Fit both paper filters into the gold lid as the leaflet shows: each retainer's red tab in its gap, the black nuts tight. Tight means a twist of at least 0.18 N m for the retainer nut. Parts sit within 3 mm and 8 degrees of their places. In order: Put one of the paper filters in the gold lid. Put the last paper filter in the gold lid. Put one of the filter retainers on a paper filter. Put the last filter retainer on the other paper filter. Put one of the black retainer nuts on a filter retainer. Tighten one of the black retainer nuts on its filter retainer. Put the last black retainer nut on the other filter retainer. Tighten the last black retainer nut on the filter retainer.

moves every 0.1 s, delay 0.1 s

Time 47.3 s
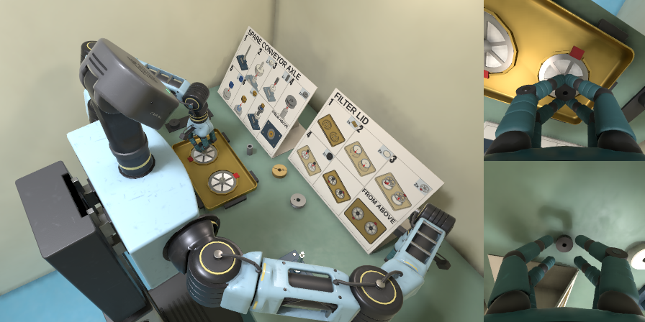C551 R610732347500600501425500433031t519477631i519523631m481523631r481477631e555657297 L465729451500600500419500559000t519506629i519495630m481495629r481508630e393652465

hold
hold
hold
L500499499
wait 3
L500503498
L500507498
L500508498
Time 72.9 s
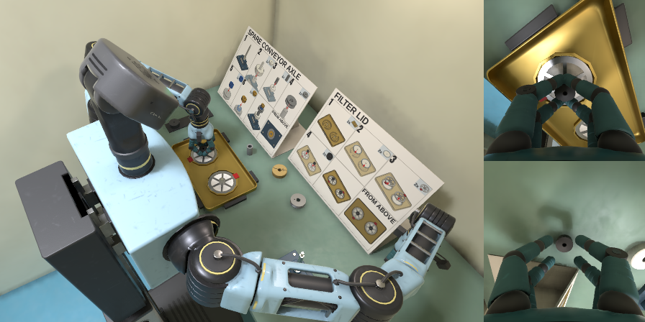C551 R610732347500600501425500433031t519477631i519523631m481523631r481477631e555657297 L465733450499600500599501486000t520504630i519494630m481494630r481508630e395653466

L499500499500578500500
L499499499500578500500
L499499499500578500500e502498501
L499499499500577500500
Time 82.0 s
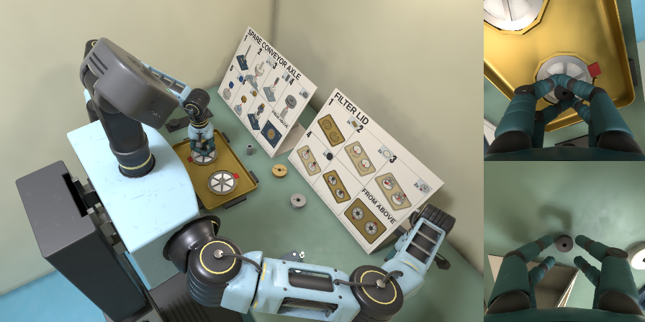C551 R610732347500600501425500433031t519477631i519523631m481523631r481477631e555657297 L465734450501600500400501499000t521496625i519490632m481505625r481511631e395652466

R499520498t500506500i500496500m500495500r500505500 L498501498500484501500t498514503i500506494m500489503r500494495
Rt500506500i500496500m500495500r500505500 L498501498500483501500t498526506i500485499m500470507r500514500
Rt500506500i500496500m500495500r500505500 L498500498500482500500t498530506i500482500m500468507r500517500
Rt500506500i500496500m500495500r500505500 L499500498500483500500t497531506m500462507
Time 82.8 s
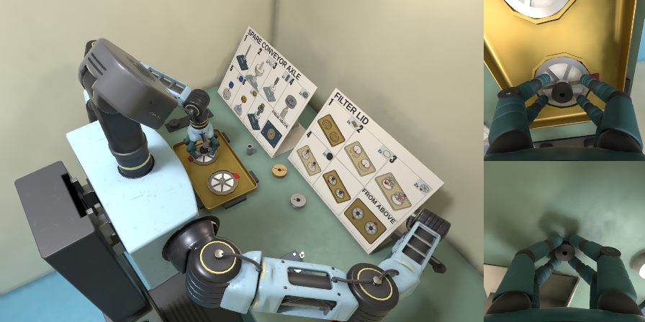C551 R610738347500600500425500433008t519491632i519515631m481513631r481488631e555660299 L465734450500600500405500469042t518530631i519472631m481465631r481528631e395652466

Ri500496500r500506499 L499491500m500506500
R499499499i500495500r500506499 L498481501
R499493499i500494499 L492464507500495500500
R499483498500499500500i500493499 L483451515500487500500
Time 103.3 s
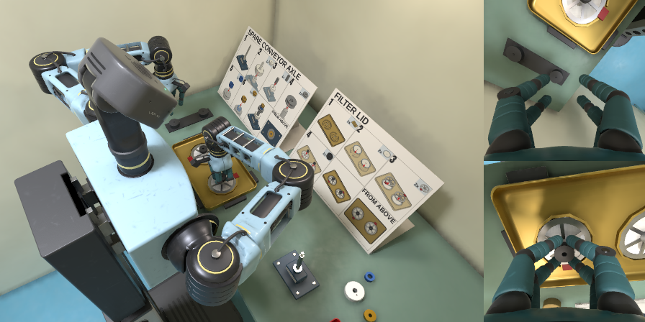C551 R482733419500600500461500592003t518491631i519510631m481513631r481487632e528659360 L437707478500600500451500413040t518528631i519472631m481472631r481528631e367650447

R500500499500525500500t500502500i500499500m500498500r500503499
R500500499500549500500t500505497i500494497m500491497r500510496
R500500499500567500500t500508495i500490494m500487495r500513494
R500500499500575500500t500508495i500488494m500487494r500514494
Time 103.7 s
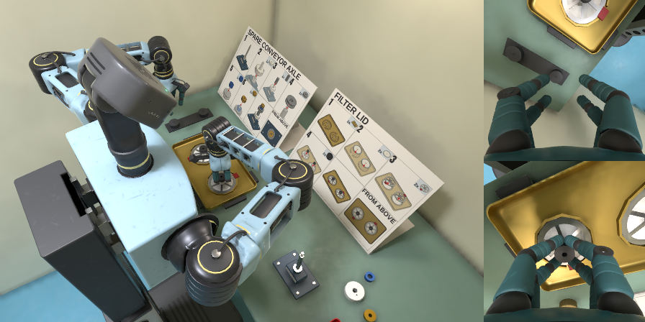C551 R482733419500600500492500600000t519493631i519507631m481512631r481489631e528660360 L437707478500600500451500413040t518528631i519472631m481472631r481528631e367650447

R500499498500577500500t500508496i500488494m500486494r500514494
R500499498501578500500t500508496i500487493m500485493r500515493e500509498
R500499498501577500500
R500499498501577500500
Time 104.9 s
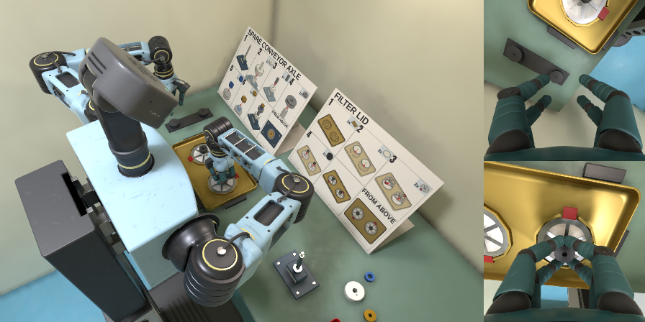C551 R483733419500600500552500415000t519494630i519506630m481511630r481492630e528669357 L437707478500600500451500413040t518528631i519472631m481472631r481528631e367650447

R498499498500578500500
R498499498500577500500m500486494e495516496
R498499498500577500500
R498499498500577500500
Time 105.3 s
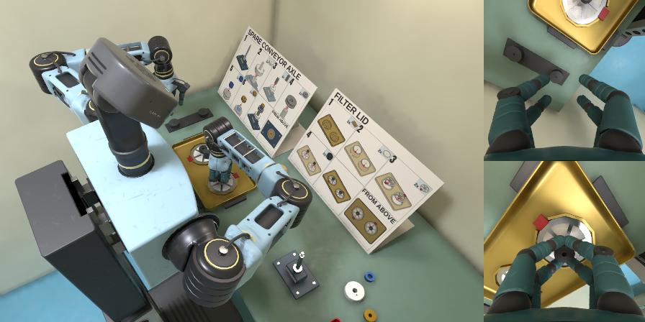C551 R483733419500600500467500406000t519494630i519506630m481510630r481492630e527673356 L437707478500600500451500413040t518528631i519472631m481472631r481528631e367650447

R498499498500578500500
R499499498500578500500
R499499498500577500500
R499499499500577500500
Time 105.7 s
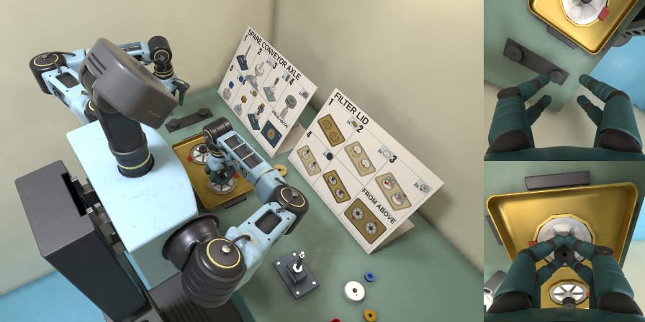C551 R483733419500600500406500467000t519494630i519506630m481510630r481492630e525678355 L437707478500600500451500413040t518528631i519472631m481472631r481528631e367650447

R499499499500577500500e487518496
R499499498500573500500
R499499498500553500500
R499499498500529500500
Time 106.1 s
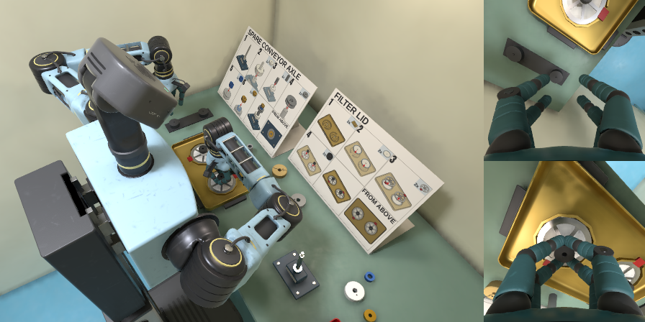C551 R483733419500600500414500550000t519494630i519506630m481510630r481492630e521684353 L437707478500600500451500413040t518528631i519472631m481472631r481528631e367650447

hold
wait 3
Rt499506497i500490495m500488495r500511495
Rt499499499i500498498m500496498r500503498
Rt500491501i500508501m500505500r500494500
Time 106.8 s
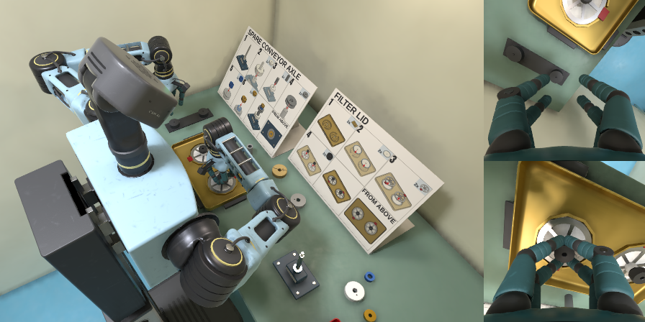C551 R483733419500600500423500564000t519494630i519506630m481510630r481492630e520685353 L437707478500600500451500413040t518528631i519472631m481472631r481528631e367650447

R500499498500496499500t500488502i500512502m500508501r500491501
R500499498500476499500t500488502i500513502m500508501r500491501
R500499498500452500500r500491501
R500499499500433500500t500498500i500503500m500502500r500496500
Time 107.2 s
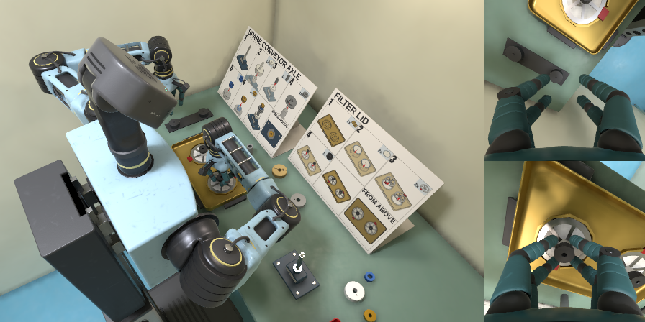C551 R482733419501600500415501553018t519482631i519517631m481517631r481483631e520685353 L437707478500600500451500413040t518528631i519472631m481472631r481528631e367650447

R500499499500425500500r500499500
R500499499500423500500r500501500
R500499499500423500500t500501500
R500499499500423501500
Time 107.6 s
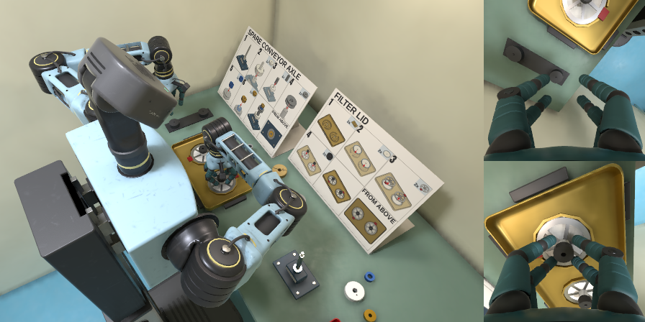C551 R482733419500600500404500471021t519481631i519519631m481518631r481481631e524679354 L437707478500600500451500413040t518528631i519472631m481472631r481528631e367650447

R500499499500423500500
R500499498500422500500e504488504
R500499499500422500500
R500499498500422500500
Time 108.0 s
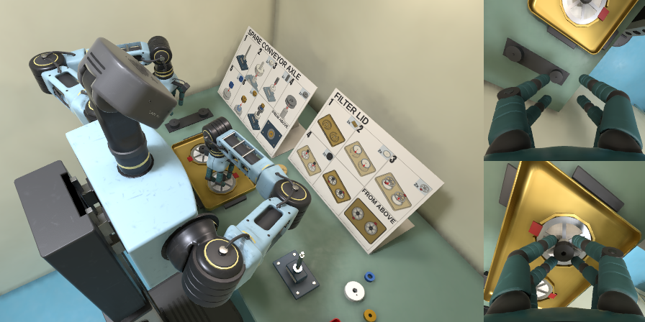C551 R482733419500600500462500407020t519482631i519518631m481518631r481482631e526674356 L437707478500600500451500413040t518528631i519472631m481472631r481528631e367650447

R500499499500423500500
R500499498500423500500
R500499499500423501500
R500499499500423501500
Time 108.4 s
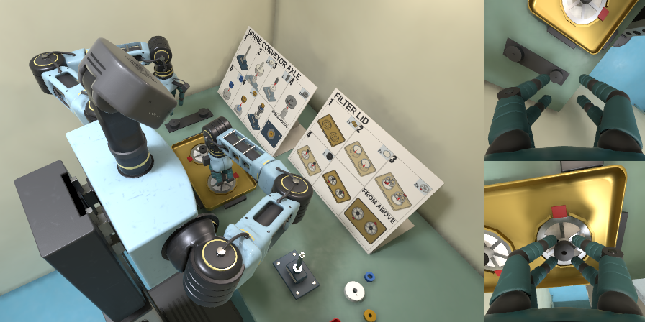C551 R482733419500600500549500413020t519482631i519518631m481518631r481482631e527670357 L437707478500600500451500413040t518528631i519472631m481472631r481528631e367650447

R500499499500423501500
R500499498500423500500
R500499499500423500500
R500499499500422500500
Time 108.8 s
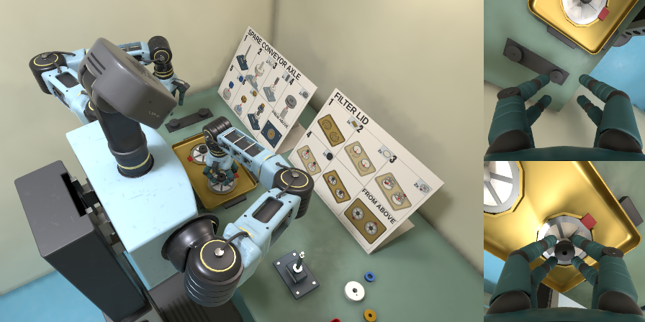C551 R482733419500600499598500483020t519482631i519518631m481518631r481482631e528666358 L437707478500600500451500413040t518528631i519472631m481472631r481528631e367650447

R500499499500422500500
R500499499500422501500e500495501
R500500498500423501500
R500500498500423501500
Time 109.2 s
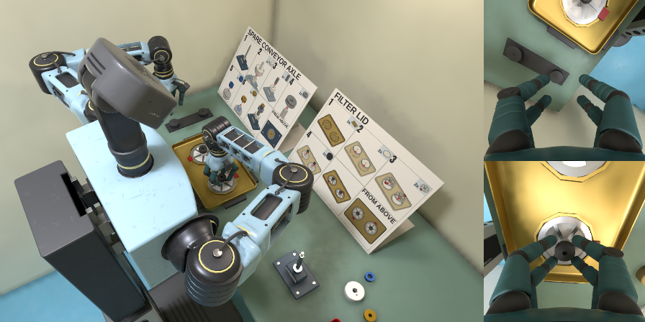C551 R482733419500600499575500566020t519482631i519518631m481518631r481482631e528662359 L437707478500600500451500413040t518528631i519472631m481472631r481528631e367650447

R500500498500423500500
R500499499500423500500
R499499499500427500500
R499499499500447500500
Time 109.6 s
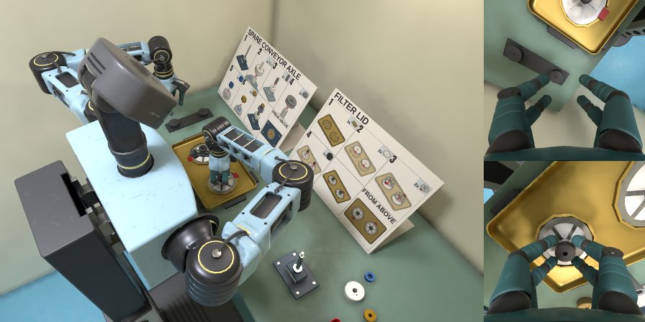C551 R483733419500600499496501600020t519482631i519518631m481518631r481482631e528660360 L437707478500600500451500413040t518528631i519472631m481472631r481528631e367650447

R500499499
R500500499500490500500
hold
R500500498
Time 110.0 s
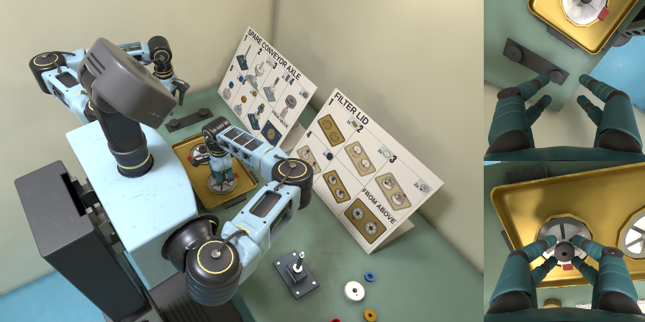C551 R482733419500600500461500592020t519482631i519518631m481518631r481482631e528659360 L437707478500600500451500413040t518528631i519472631m481472631r481528631e367650447

R500499498
Rt500505500i500495500m500496500r500505500
R500499499501500500500
Rt500505500i500495500m500496500
R500500499t500505500i500495500m500496500r500505500
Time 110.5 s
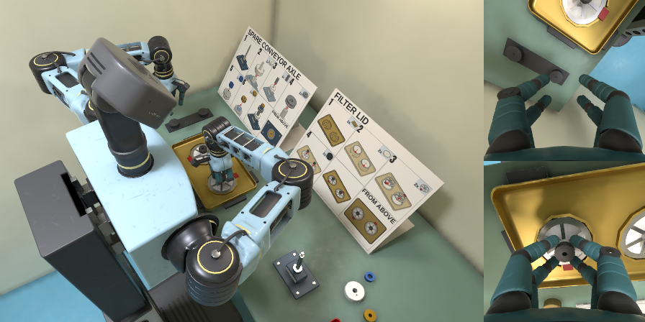C551 R482733419500600500461500592013t519486631i519515631m481515631r481485631e528659360 L437707478500600500451500413040t518528631i519472631m481472631r481528631e367650447

Rt500505500i500495500m500496500r500505500
Rt500505500i500495500m500496500
Rt500506500i500495500m500496500r500505500
Rt500502499i500498499m500499499r500502499
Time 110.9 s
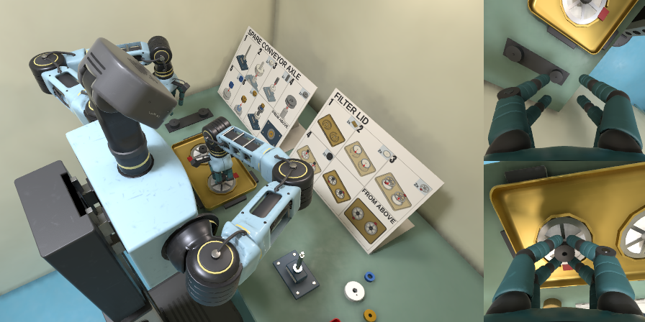C551 R482733419500600500461500592003t519491632i519510631m481512631r481489631e528659360 L437707478500600500451500413040t518528631i519472631m481472631r481528631e367650447

R500500499500514500500t500505498i500493497m500493497r500508497
R500500499500537500500t500508495i500487493m500487494r500513493
R500500499500559500500t500510494i500484492m500484492r500516492
R500499498500572500500i500486493m500485493
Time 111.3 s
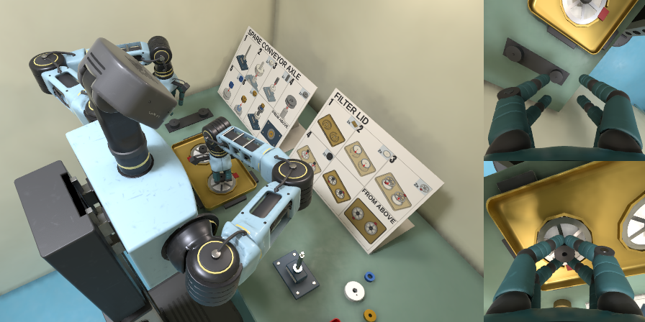C551 R482733419500600500483500599000t519494630i519507630m481511630r481492630e528660360 L437707478500600500451500413040t518528631i519472631m481472631r481528631e367650447

R500499498501576500500t499508496m500485493e500511497
R499499498501578500500i500487494
R499499498501578500500m500487494
R499499498500578500500
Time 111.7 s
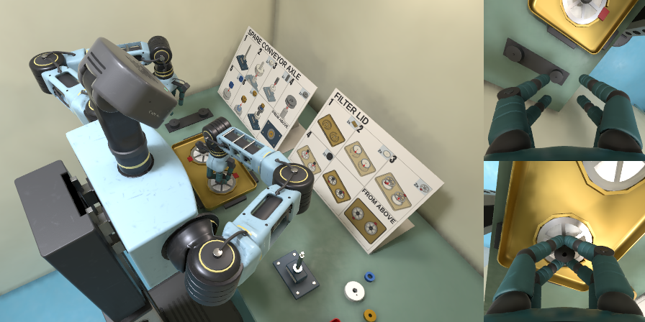C551 R483733419500600500564500576000t519494629i519506630m481508629r481493629e528662359 L437707478500600500451500413040t518528631i519472631m481472631r481528631e367650447

R499499498500577500500
R499499498500577500500
R499499498500577500500
R500499498500578500500
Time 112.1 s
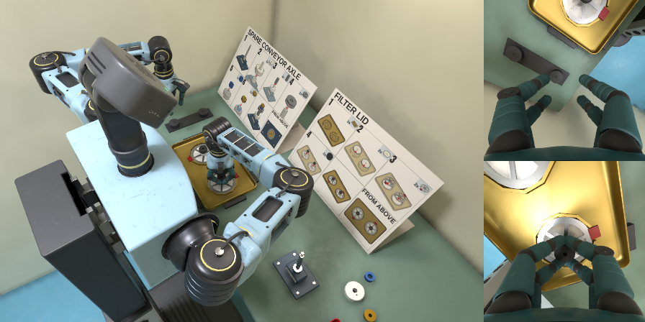C551 R483733419500600500600500498000t519494629i519506630m481508629r481494629e528665359 L437707478500600500451500413040t518528631i519472631m481472631r481528631e367650447

R500499498500578500500
R499499498500578499500
R499499498500577499500
R499499498500577500500e496514497
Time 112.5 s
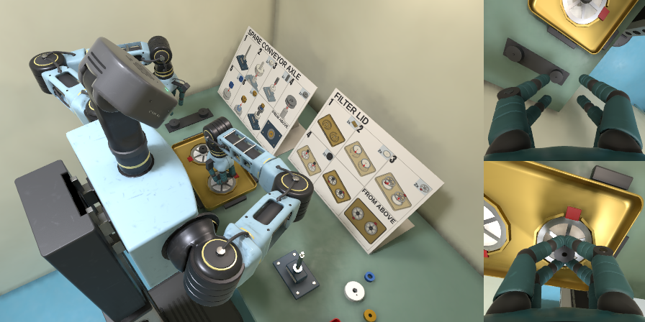C551 R483733419500600500561500421000t519495629i519505629m481508629r481494629e527668358 L437707478500600500451500413040t518528631i519472631m481472631r481528631e367650447

R499499498500577500500
R499499498500578500500
R499499498500578500500
R499499498500577500500
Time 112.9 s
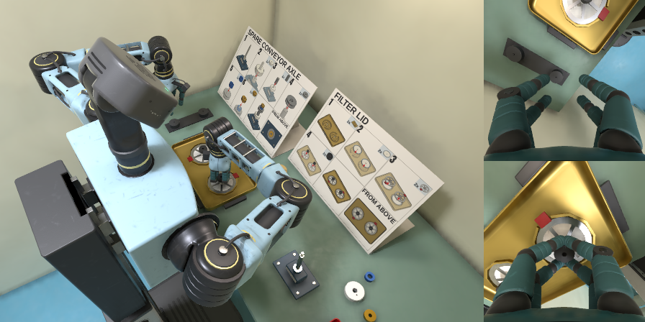C551 R483733419500600500477500403000t519495629i519505629m481508629r481493629e526673356 L437707478500600500451500413040t518528631i519472631m481472631r481528631e367650447

R499499499500577500500
R499499499500577500500
R499499499500578500500e491518496
R499499498500578500500
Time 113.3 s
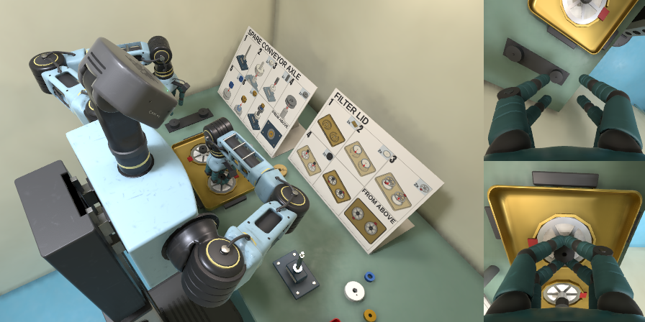C551 R483733419499600500410499457000t519495629i519505629m481508629r481493629e525677355 L437707478500600500451500413040t518528631i519472631m481472631r481528631e367650447

R499499498500578500500
R499499498500577500500
R499499498500564500500
R499499498500540500500
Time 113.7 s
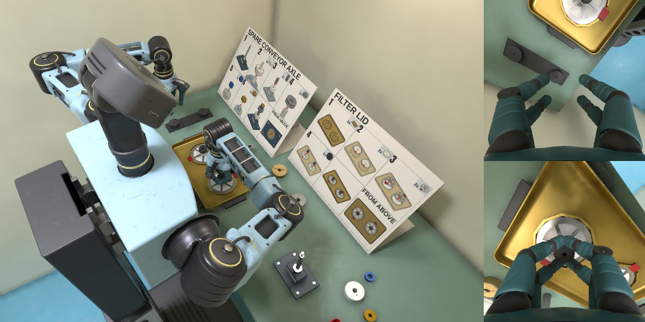C551 R483733419500600500410499543000t519495629i519505629m481508629r481493629e522683353 L437707478500600500451500413040t518528631i519472631m481472631r481528631e367650447

hold
R499499498500505500500
hold
hold
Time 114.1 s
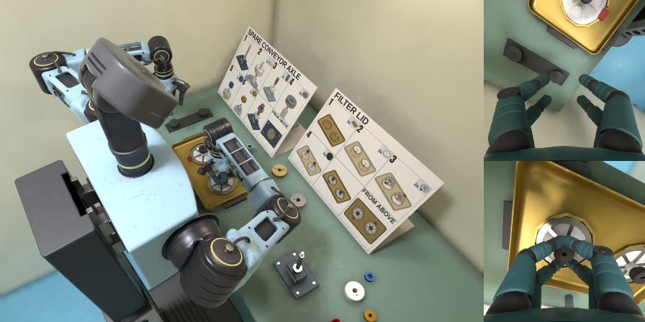C551 R483733419500600500423500564000t519495629i519505629m481508629r481493629e521685353 L437707478500600500451500413040t518528631i519472631m481472631r481528631e367650447

Rr500512494
R499499498500499499500t499502499i500494497m500493497r500507497
Rt499494501i500505500m500502500r500497500
R500499498500496499500t500488502i500512502m500509502r500490502
R500499498500477500500t500487502i500513502m500510502r500489502
R500499498500455500500t500488502i500514502m500511502r500488502
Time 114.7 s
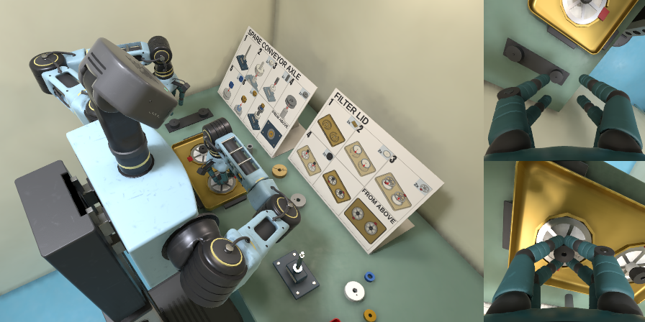C551 R482733419501600500423500564001t519491630i519508629m481510630r481491630e520685353 L437707478500600500451500413040t518528631i519472631m481472631r481528631e367650447

R500499498500438500500t500494501i500508501m500506501r500490501
R500499499500431500500t500499500i500502500m500502500r500497500
R500499499500429500500t500502500m500499500r500501500
R500499499500429500500
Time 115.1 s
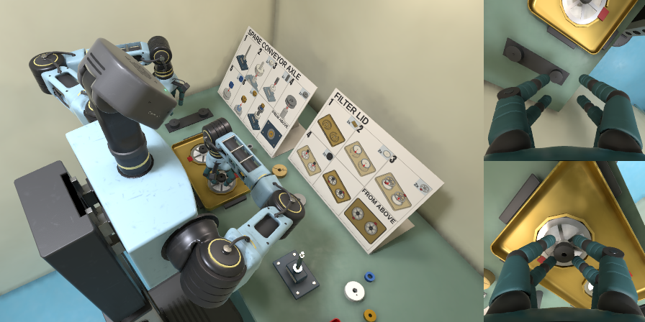C551 R482733419500600501400500510024t519480632i519520631m481519631r481479632e523681354 L437707478500600500451500413040t518528631i519472631m481472631r481528631e367650447

R500499499500429500500
R500499498500429500500i500499500e504488504
R500499498500429500500
R500499498500429500500
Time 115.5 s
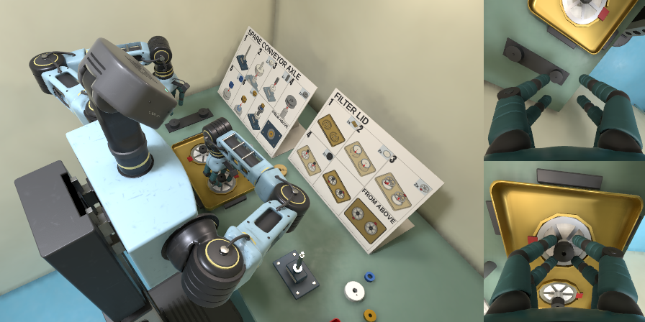C551 R482733419500600500425500434021t519482632i519519631m481518631r481482632e526676355 L437707478500600500451500413040t518528631i519472631m481472631r481528631e367650447

R500499499500429500500
R500499499500430500500
R500499499500430500500
R500499499500429500500
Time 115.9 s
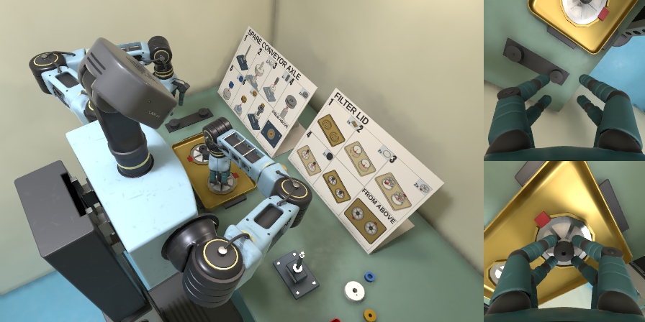C551 R482733419500600500497500400020t519482632i519518631m481518631r481482632e527672357 L437707478500600500451500413040t518528631i519472631m481472631r481528631e367650447

R500499498500429500500
R500499498500429500500
R500499498500429500500
R500499499500429500500
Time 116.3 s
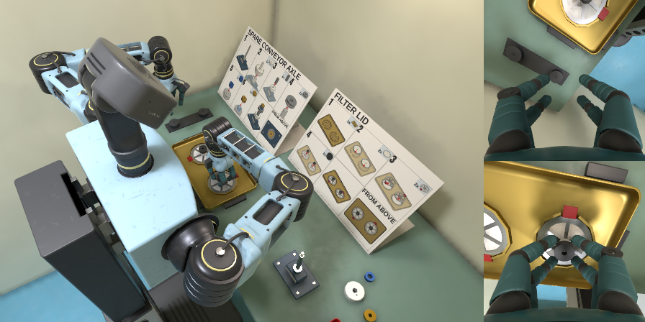C551 R482733419500600500571500429020t519482632i519518631m481518631r481482632e527667358 L437707478500600500451500413040t518528631i519472631m481472631r481528631e367650447

R500499499500429501500
R500500499500429501500e500496501
R500500499500429501500
R500499499500429500500
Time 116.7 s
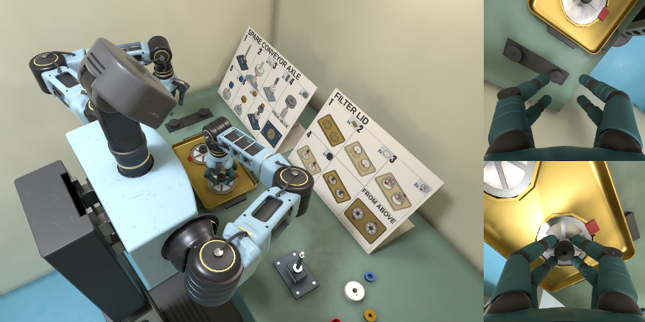C551 R483733419500600499600500503020t519482632i519518631m481518631r481482632e528664359 L437707478500600500451500413040t518528631i519472631m481472631r481528631e367650447

R500499499501429500500
R500499498501433500500
R499500498500452500500
R499499498500474500500
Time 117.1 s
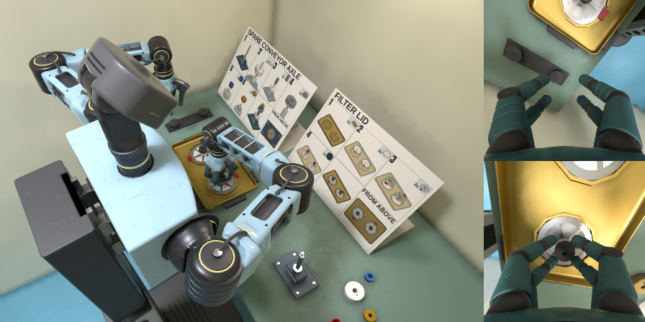C551 R483733419500600500566500575020t519482632i519518631m481518631r481482632e528662359 L437707478500600500451500413040t518528631i519472631m481472631r481528631e367650447

hold
R500499499
hold
hold
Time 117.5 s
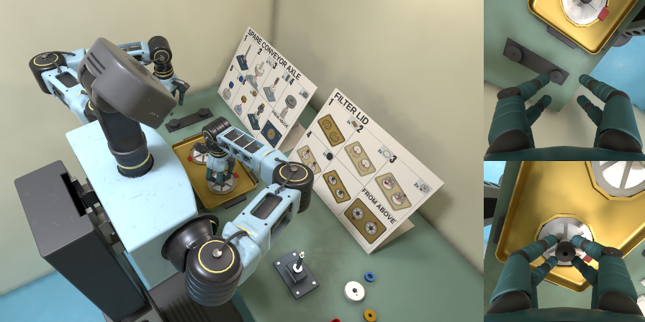C551 R482733419500600500547500588020t519482632i519518631m481518631r481482632e528661359 L437707478500600500451500413040t518528631i519472631m481472631r481528631e367650447

R500500499t500506500i500495500m500494500r500506500
R500500500
Rt500506500i500495500m500494500r500506500
Rt500506500i500495500m500494500r500506500
R500500499t500506500i500495500m500499500r500502500
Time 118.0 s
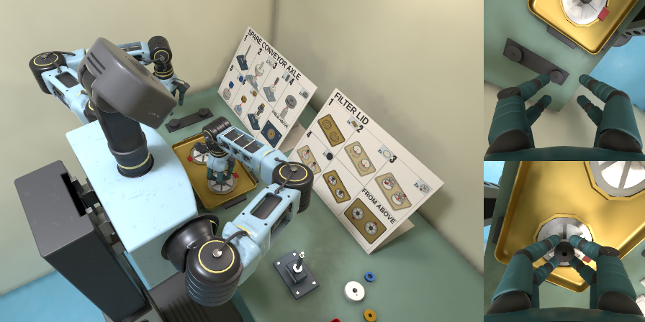C551 R482733419500600500548500588010t519488632i519514631m481513632r481487632e528662360 L437707478500600500451500413040t518528631i519472631m481472631r481528631e367650447

Rt500506499i500495500r500501499
Rt500505499i500494500m500500499
R500500499500504500500i500494499
R500500499500524500500t500506497i500491496m500490496r500510496
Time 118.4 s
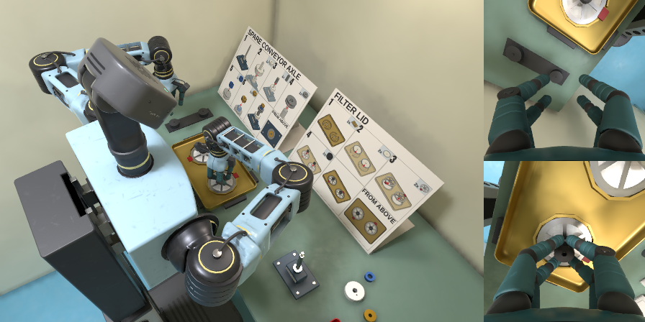C551 R482733419500600500548500588001t519493632i519510632m481513632r481487632e528662360 L437707478500600500451500413040t518528631i519472631m481472631r481528631e367650447

R500500499500546500500t499517490i500476485m500473486r500527486
R500500498500564500500t499526483i500464472m500461473r500539473
R500499499500571500500t499528480i500462467m500460468r500540468
R499499499501573500500i500462468m500465471r500536471
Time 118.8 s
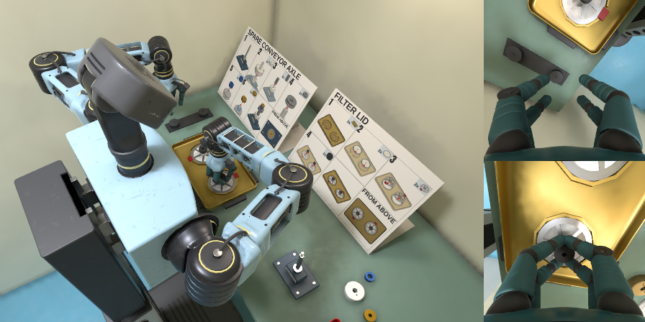C551 R483734419500600499579500562000t519496630i519506630m481505629r481494629e528663359 L437707478500600500451500413040t518528631i519472631m481472631r481528631e367650447

R499498499501573500500t498525482m500468473r500532473e498510499
R498498499500573500500
R499498499500574500500
R499499500500574500500
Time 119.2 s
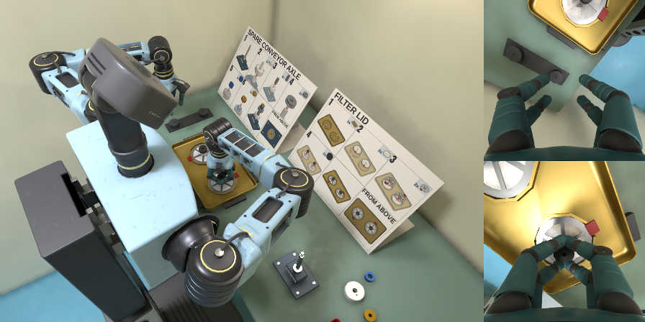C551 R483734419500600500598500483000t521498629i519505630m481502628r481497628e528666358 L437707478500600500451500413040t518528631i519472631m481472631r481528631e367650447

R499499500500574500500
R499498500500573500500
R499498499500573500500t498523483e496513498
R499499499500573499500
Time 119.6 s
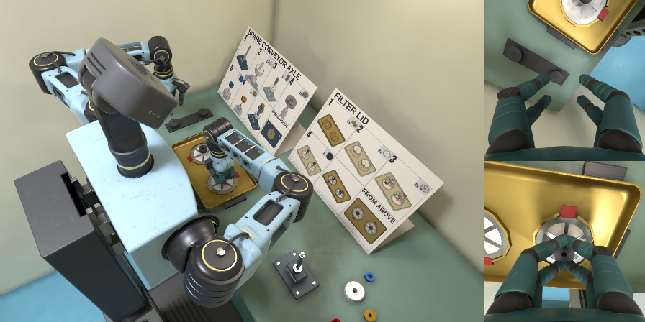C551 R483734419499600500552500414000t521499628i519506630m481502628r481497628e527669358 L437707478500600500451500413040t518528631i519472631m481472631r481528631e367650447

R499499499500574500500
R500499499500574500500r500533472
R500498499500574500500t497522484
R500498499500573500500
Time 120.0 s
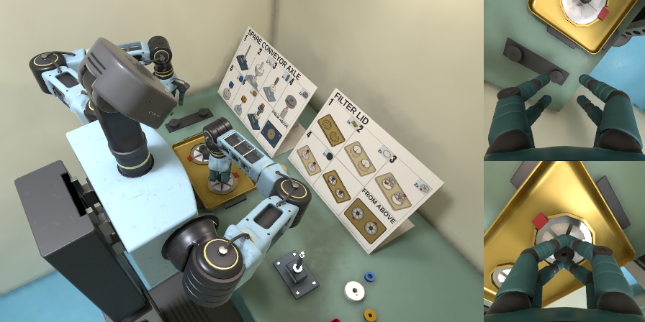C551 R483734419500600500470500405000t521500628i519506630m481502628r481497628e526673356 L437707478500600500451500413040t518528631i519472631m481472631r481528631e367650447

R499498499500573499500
R499499499500573499500i500461467e492516496
R499499499500573500500
R500500498501567500500m500468472
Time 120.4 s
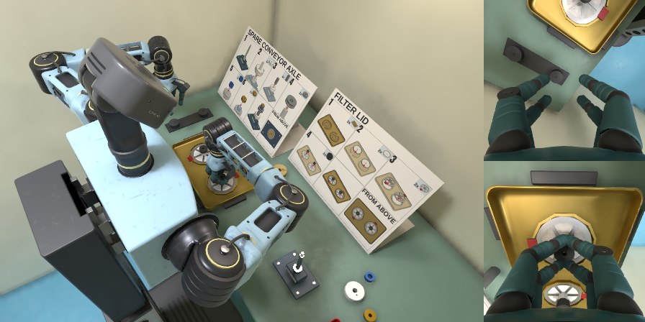C551 R483734419500600500409500458000t521500628i519507631m481502628r481497628e524677355 L437707478500600500451500413040t518528631i519472631m481472631r481528631e367650447

R499500498501560500500t497521487i500463471m500470476r500530477
R499500499500550500500t497523484i500461466m500467471r500532473
R499500499500541500500
R498500499500532500500t497524483m500465470r500530474
